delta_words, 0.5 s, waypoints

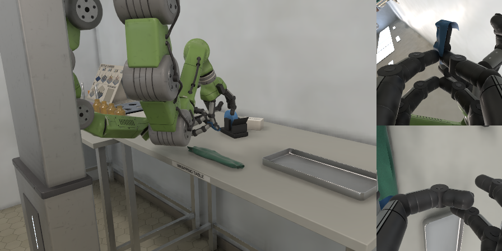R 114 294 1169, 37 88 29, 69 -47 55, 12, tips 18 21 109, 18 49 147, -18 21 146, -18 -60 147. L 46 295 1113, 84 -22 -49, 34 -50 80, 0, tips 18 7 148, 18 -7 148, -18 -5 148, -18 6 147. Base. Camera 1321, -1 27 96, 100 4 0

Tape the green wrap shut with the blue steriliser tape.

R right 5 up 4 cw 1 open 1t500500501i500500500m500500500r500500500 L down 4 tipaway 9 cw 1 tipright 12 open 1t500491496i500512494m500512494r500490496 B500500500
